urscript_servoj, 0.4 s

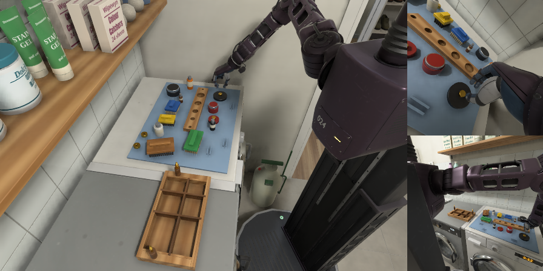R joints 63 112 -122 90 37 6 62, 183 -601 927, 0 0 -100, 90 -43 0, 19, tips 13 23 104, 20 56 105, 5 55 105, -9 34 55, -18 33 50. Torso joints 777. Base. Camera 520 323 1603, -18 -67 -72, -96 27 -1
servoj([1.1082, 1.9562, -2.1282, 1.5668, 0.6517, 0.1022, 1.0903])
rq_move(193)
set_thumb([0.013, 0.023, 0.104])
set_index([0.020, 0.056, 0.105])
set_middle([0.005, 0.055, 0.105])
set_ring([-0.009, 0.034, 0.055])
set_little([-0.018, 0.033, 0.050])
set_torso([0.777])
set_base([0.000, 0.000, 0.0000])

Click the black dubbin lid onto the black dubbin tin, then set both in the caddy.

servoj([1.0810, 1.9632, -2.0985, 1.5765, 0.6196, 0.1004, 1.1277])
set_torso([0.756])
set_base([0.000, 0.000, 0.0001])
